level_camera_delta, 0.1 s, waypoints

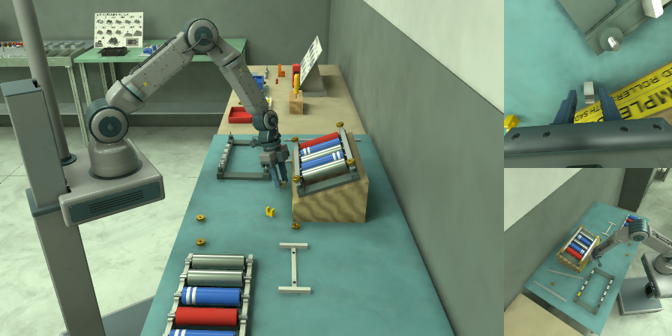R 81 760 1371, 23 96 -18, 61 0 79, 34. Base. Camera 1637, -1 46 89, 100 3 0

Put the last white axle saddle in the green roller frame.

R500500500500500500473 B500500500
